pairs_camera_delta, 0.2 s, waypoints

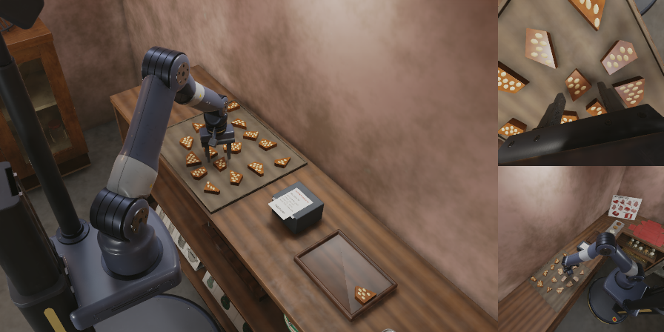R -105 -32 1595, 1 72 69, -98 15 -15, 60. Base. Camera 1130, 0 -72 -69

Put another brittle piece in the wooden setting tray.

position x=+0 y=+6 z=+4 | base forward=+0 left=+0 turn_left=+0.0
